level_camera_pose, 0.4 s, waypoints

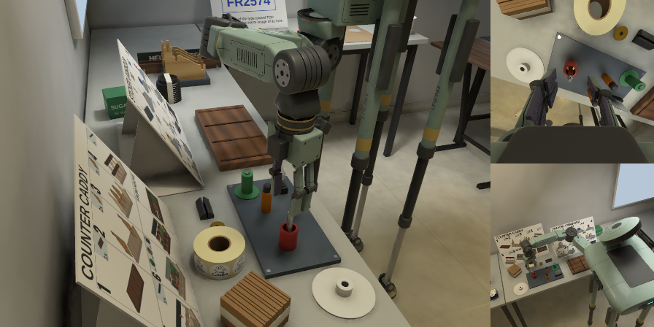R 89 470 611, -1 100 0, -61 0 79, 54. Base. Camera 612, 1 55 84, 100 -2 0
R522617403499600500439500579054 B500500500

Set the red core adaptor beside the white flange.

R524633404500600500439500579054
